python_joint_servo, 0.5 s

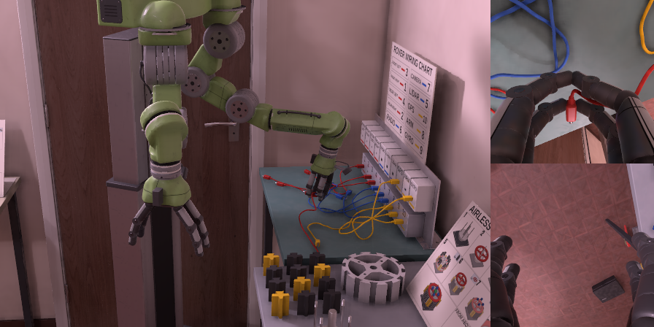R joints 63 6 88 23 111 158 44, 297 -618 297, 0 0 -100, 100 7 0, 126, tips 18 -74 147, 18 74 147, -18 74 147, -18 -74 147. L joints 7 -34 85 37 43 -123 117, 399 233 61, -18 -3 -98, -15 -99 6, 0, tips 18 4 145, 18 -5 145, -18 -12 146, -18 10 146. Torso joints 821. Base. Camera 847 -1629 918, -33 87 -37, 93 36 1
right.servo_j([1.096, 0.098, 1.530, 0.406, 1.935, 2.765, 0.768])
right.gripper.move(0.126)
right.move_thumb(0.018, -0.074, 0.147)
right.move_index(0.018, 0.074, 0.147)
right.move_middle(-0.018, 0.074, 0.147)
right.move_ring(-0.018, -0.074, 0.147)
left.servo_j([0.118, -0.585, 1.488, 0.645, 0.752, -2.148, 2.037])
left.gripper.move(0.000)
left.move_thumb(0.018, 0.004, 0.145)
left.move_index(0.018, -0.005, 0.145)
left.move_middle(-0.018, -0.012, 0.146)
left.move_ring(-0.018, 0.010, 0.146)
torso.move(0.821)
base.move(0.000, 0.000, 0.000)

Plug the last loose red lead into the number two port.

right.servo_j([1.097, 0.097, 1.531, 0.406, 1.935, 2.765, 0.767])
left.servo_j([0.146, -0.541, 1.488, 0.573, 0.832, -2.315, 1.797])
left.move_thumb(0.018, -0.021, 0.127)
left.move_index(0.018, 0.031, 0.117)
left.move_middle(-0.018, 0.029, 0.118)
left.move_ring(-0.018, -0.030, 0.117)
